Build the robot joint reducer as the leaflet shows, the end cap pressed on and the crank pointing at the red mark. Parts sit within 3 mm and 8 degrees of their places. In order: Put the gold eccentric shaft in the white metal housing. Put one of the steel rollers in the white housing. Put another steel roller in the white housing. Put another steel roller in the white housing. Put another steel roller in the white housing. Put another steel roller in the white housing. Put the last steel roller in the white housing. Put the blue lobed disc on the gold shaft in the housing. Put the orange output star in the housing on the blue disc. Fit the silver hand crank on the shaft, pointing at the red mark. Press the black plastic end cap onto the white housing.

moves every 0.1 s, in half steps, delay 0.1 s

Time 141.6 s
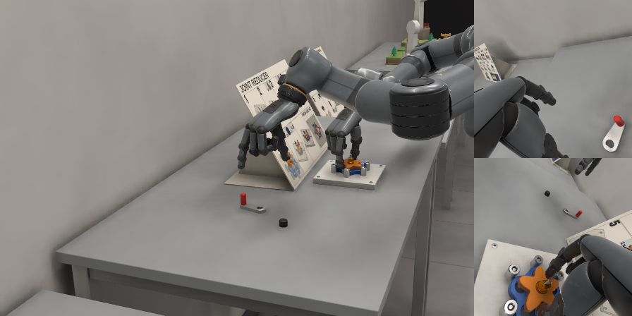C518 R569627636503600495422499437026t517517624i526573625m506544565r487542558e645574722 L512603570500600499586501551063t516507624i528401625m506456575r487460566e574560501

R503500501t500495500m500500506r500499506
Rm500500505r500499505
Rm500500503r500499504
Rt499495500m500500502
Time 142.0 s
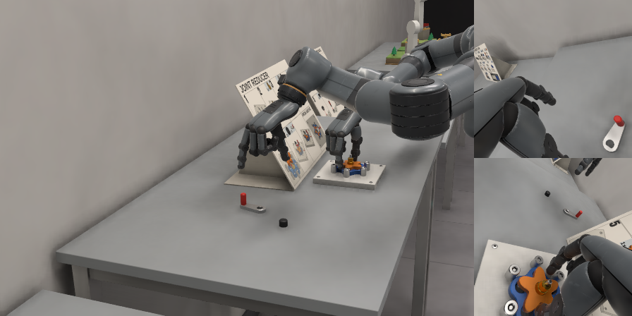C518 R569627635503600495422499437027t518516623i526576625m506543573r487541565e645574722 L512603570500600499586501551063t516507624i528401625m506456575r487460566e574560501

Rt499494500r500500501
Rr500500501
Lt500501500i500499500m500500505
Rt499494500 Lt501502499i500497499m500495522
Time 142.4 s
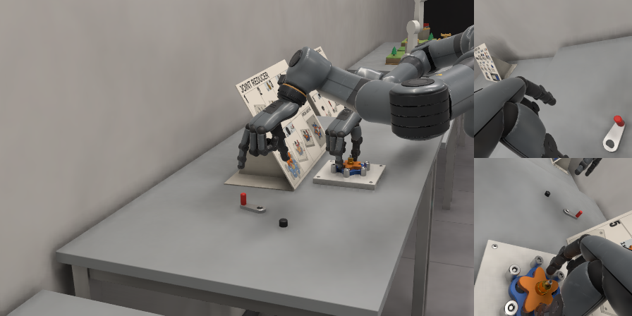C518 R569627635503600495422499437028t518516623i526576625m506544575r487540566e645574722 L512603570500600499586501551063t516507624i528400625m506456575r487460566e574560501

Lt501504499i501495499m500471543
Rt498493500 Lt501504499i501495499m500448543
Lt500503499i500496499m500448526
Lm500463506
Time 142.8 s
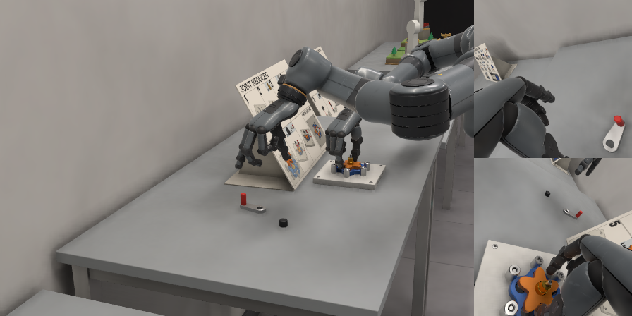C518 R569627635503600495422499437028t518515623i526576625m506544575r487540567e645574722 L512603570500600499586501551088t517511622i529395624m506419623r487460566e574560501

Lm500482500
hold
Rt498493500
hold
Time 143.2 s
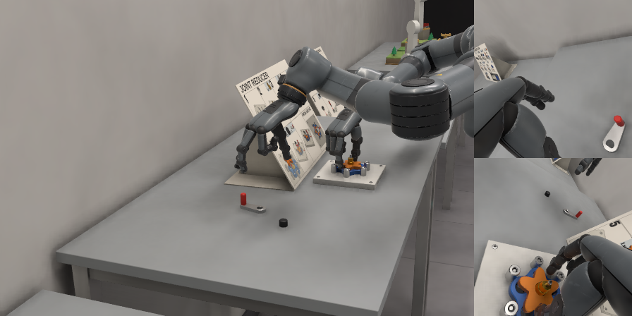C518 R569627635503600495422499437028t518515623i526576625m506544575r487540567e645574722 L512603570500600499586501551096t517513622i529394623m506393625r487460566e574560501

Rt497492501
hold
Rt497492500
hold
hold
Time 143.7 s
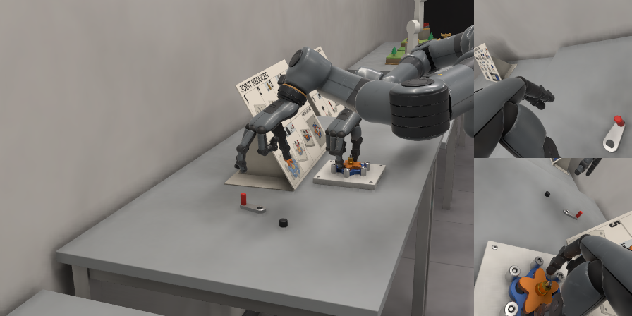C518 R569627635503600495422499437029t517515624i526576625m506544575r487540567e645574722 L512603570500600499586500551096t517513622i529394623m506393625r487460566e574560501

R500488504 L499498505500504500500t500489502i500505502m500505500
R501474506500502500500 L496500509500508500500t500483502i499510502m500511500
R501460513500506500500 L494506513500516500500t500483501i499511501m500511499
R498454524500510500500t500501500 L491514517500522500500t500488500i499511500m500511500
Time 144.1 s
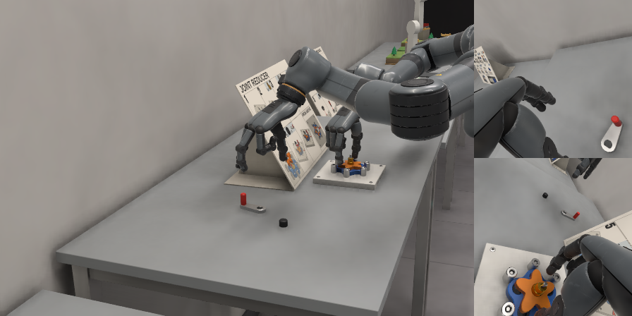C518 R569623636503600495421499438035t515509624i526576625m506544575r487540567e645573722 L511603571500600499588500547083t517500624i528402625m506400625r487460566e574560501

R494454550500514500500t502507500 L489520520500526500500t500489500i499509499m500512500
R492454572502520499500t502509500e544448523 L488526523502532499500t500487500i499510500m500512500
R494460587503524501500e551446519 L486528524502534499500i499511500m500512500
R494462596503526501500 L486528524501536502500t500494500i499512500m500512500
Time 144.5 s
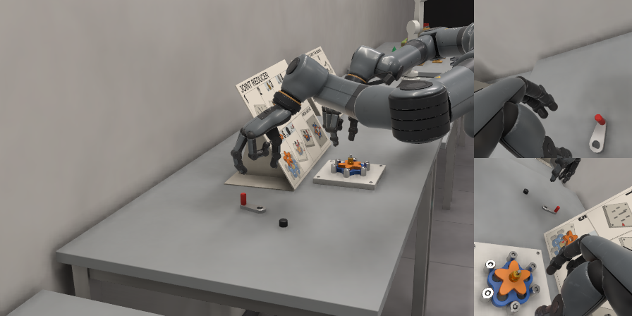C518 R568613648502600496414499449029t516515624i526576625m506544575r487540567e651564726 L508608576501600499596500527054t517485624i527414625m506415625r487460566e574562501

R499466600502526499500 L487530526501538502500i499511500m500512500
R502470601500526500500t500501500 L487532526500538500500t500498500i500505500m500505500
R506474601502526499500 L486532524500538500500i499505500m500505500
R511474601502526499500 L487532522503536501500t500497500i500504500
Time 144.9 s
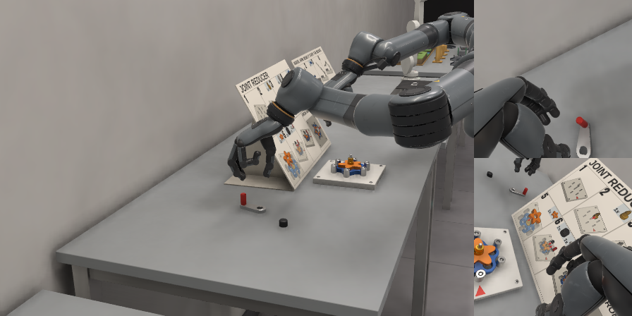C518 R567606670501600496406499467026t517517624i526576625m506544575r487540567e665554728 L505614581500600499600500498039t517481624i526426625m506426625r487460566e575564501

R515476600503524501500 L489530520503532501500t499500500i500501500m500501500
R518478601503524501500 L491524517501528502500t500495499i500503499m500502499
R524482600502526499500 L494520513501522502500t500498500i500501500m500501500
R527484598502526499500 L494518510500518500500t500496499i500503499m500502499e498498501
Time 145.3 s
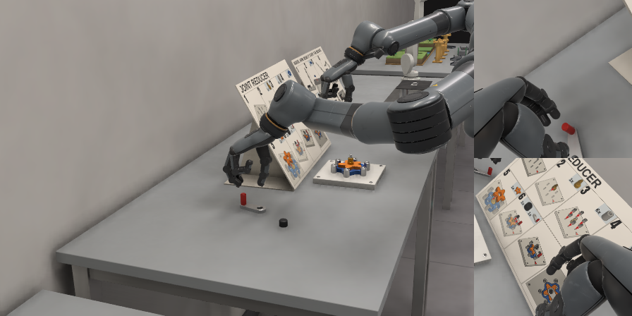C518 R570601692500600497401500485026t517517624i526576625m506544575r487540567e678543727 L503620585500600499597500475032t517478623i526429624m506429624r487460566e575566502

R532486597503526501500 L497512506502514499500t500492498i500505499m500505499r500500498
R533490592503524501500 L497506502502508499500t499500500i500499500m500499500r500500501
R532496581502522499500 Lt500502501i500498501m500498501r500500501
R530500571502520499500 Lr500500501
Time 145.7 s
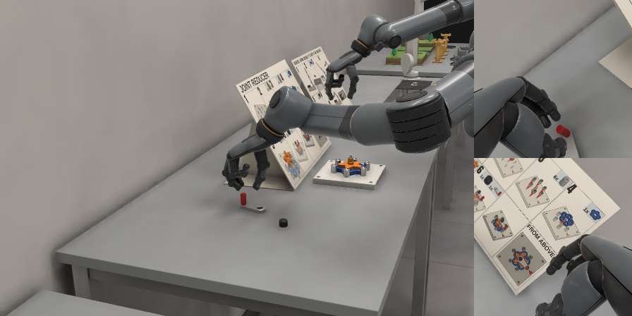C518 R577599713500600498400500504026t517517624i526576625m506544575r487540567e689533722 L502623587500600500594500467026t517474623i526431624m506431624r487460566e574566502

R525506557500516500500
R519512544500512500500
R512514525502508499500
R505514513502506499500
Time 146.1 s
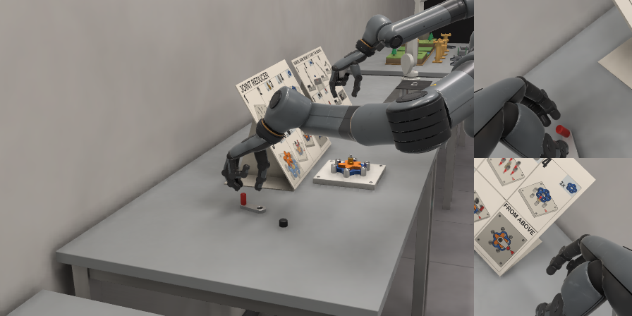C518 R582601724500600498401500515026t517517624i526576625m506544575r487540567e693529719 L502623587500600500594500467031t517477624i526430625m506429625r487460567e574566502

R502510503
hold
hold
hold
L495510503
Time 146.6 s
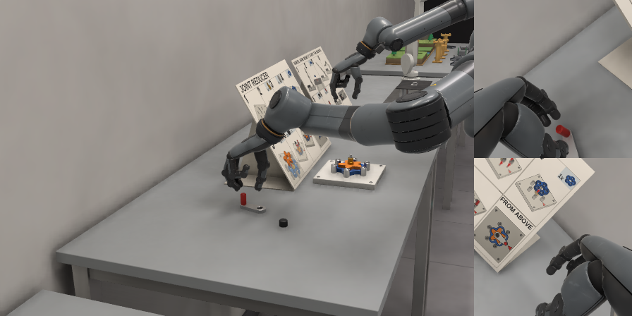C518 R582602725500600499401500517026t517517624i526576625m506544575r487540567e693529719 L502623587500600500594500467031t517477624i526430625m506429625r487460567e574566502

L487520505498500501500t500496500i500504500m500503500
L486526504t500494500i499506500m500505500
L488528503t500494500i499506500m500505500
L494526501t500495500i499506500m500505500
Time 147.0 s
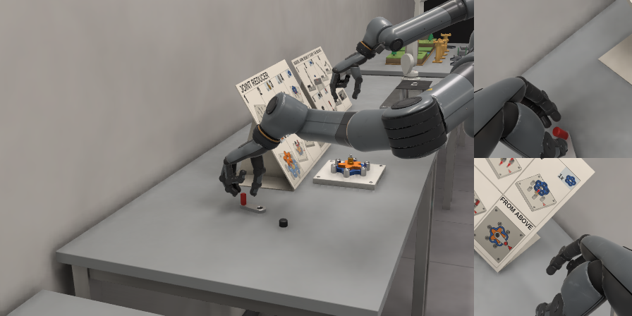C518 R582602725500600499401500517026t517517624i526576625m506544575r487540567e693529719 L500627587500600499594500467023t517473624i525434625m506433625r487460567e573569504

L498520501t500496500i499506500m500505500
L499510498t500496500i499506500m500505500
L500504500t500496500i499506500m500505500
Lt500495500i499507500m500505500
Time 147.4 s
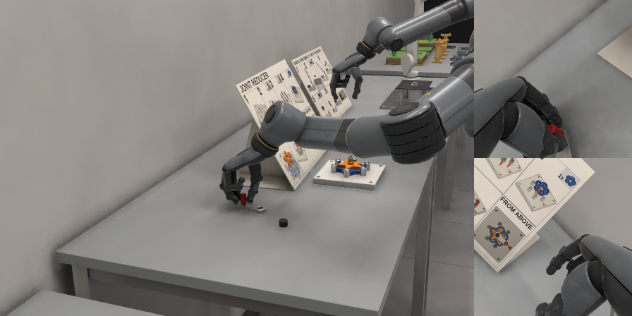C518 R582602725500600499401500517026t517517624i526576625m506544575r487540567e693529719 L499631587500600499594500467011t517468624i525441625m506439625r487460567e573572505

Lt500495500i499507500m500506500
Lt500499499i500503499m500501499
Lt501493498i500504498m500503498r500500499
Lt501487495i500506497m500505497r500500497
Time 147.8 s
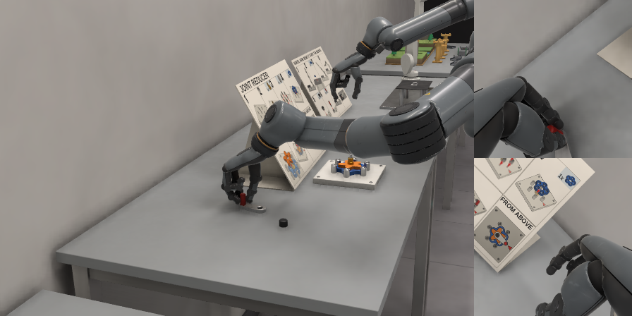C518 R582602725500600499401500517026t517517624i526576625m506544575r487540567e693529719 L499631587500600499594500467006t517467624i524446626m506442625r487460567e573572505

Lt502483494i499507497m500507497
L502498499r500500497
L502488496i499508497m500508496r500500497
L505476492500502500500r500500497
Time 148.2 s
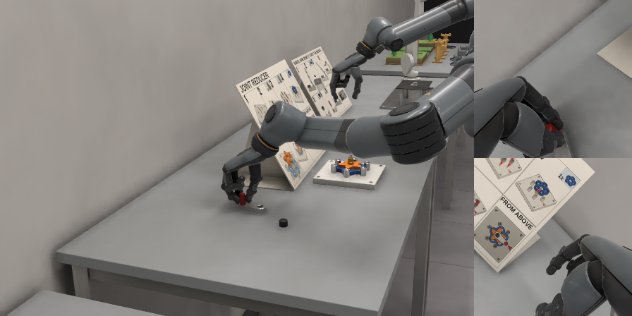C518 R582602725500600499401500517026t517517624i526576625m506544575r487540567e693529719 L499631587500600499594500467003t517464623i524446625m506442625r487460563e573572505

L513464483500508500500r500500497
L527458475500514500500
L541446478500520500500r500499497
L552438490500528500500
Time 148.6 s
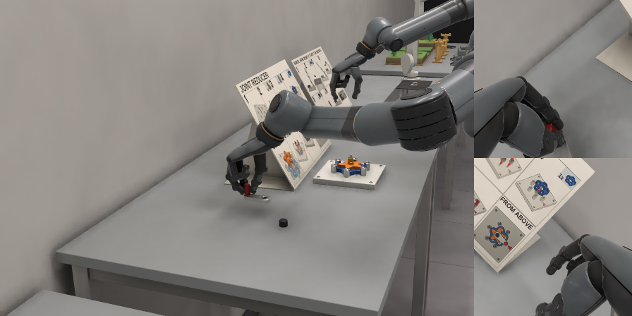C518 R582602725500600499401500517026t517517624i526576625m506544575r487540567e693529719 L503623583500600499592500460003t517464623i524446625m506442624r487460560e576565500

L555436511500532500500
L557438534499536498500r500499498
L555442554499538498500
L555448565500538500500
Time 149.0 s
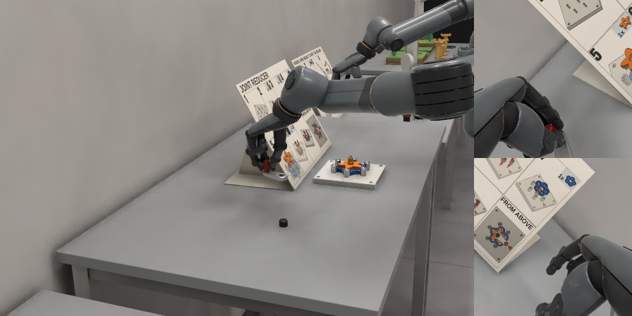C518 R582602725500600499401500517026t517517624i526576625m506544575r487540567e693529719 L516609588499600499579500439003t517464623i524447625m506442624r487458557e581551495

L555454574502536499500
L557460580501536497500
L558468582499536498500e456526535
L559474584500536500500
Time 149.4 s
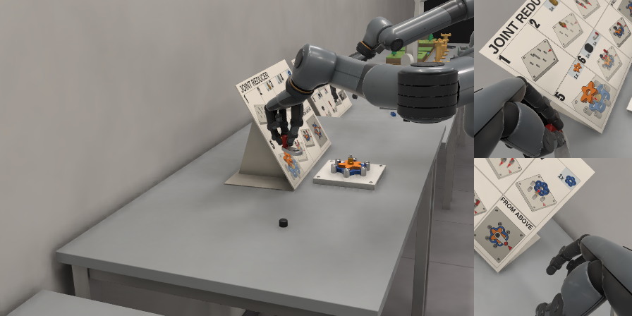C518 R582602725500600499401500517026t517517624i526576625m506544575r487540567e693529719 L528600604499600500559500420003t517464623i524447625m506442624r487458556e576553499

L561482585500536500500
L564488581500534500500
L567496579502534499500
L571504577502536499500
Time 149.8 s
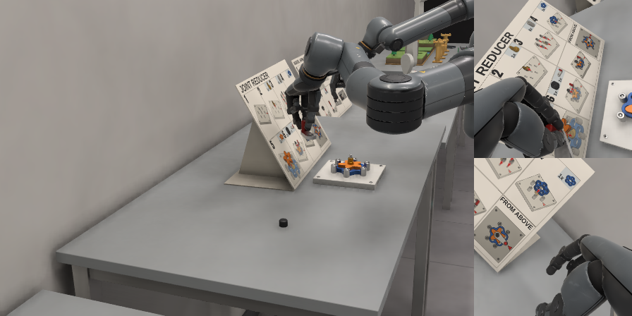C518 R582602725500600499401500517026t517517624i526576625m506544575r487540567e694530719 L541596622499600499536500407003t517464623i524447625m506442624r487458556e566560510

L573512573500536500500
L576520569500534500500
L578530558502534499500
L577536548502532499500
